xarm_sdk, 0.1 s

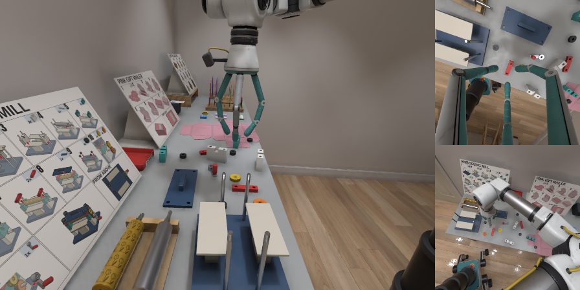R 392 -348 181, 0 2 -100, -51 -86 -2, 44, tips 0 -31 199, 24 14 199, -24 14 199. Base. Camera 633 127 364, -35 -86 -38, -93 35 5
arm.set_servo_cartesian([391.7, -347.8, 181.3, -178.7, 0.5, -30.6])
arm.set_gripper_position(215)
arm.move_thumb(0.0, -31.1, 199.0)
arm.move_index(23.6, 13.6, 198.6)
arm.move_middle(-23.6, 13.5, 198.7)
base.move(0.0, 0.0, 0.0)

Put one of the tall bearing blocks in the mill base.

arm.set_servo_cartesian([378.9, -419.6, 180.9, -179.4, 0.6, -34.2])
arm.set_gripper_position(254)
arm.move_thumb(0.0, -32.3, 199.5)
arm.move_index(28.3, 16.0, 199.4)
arm.move_middle(-28.3, 16.0, 199.5)
base.move(-0.1, 0.2, 0.0)
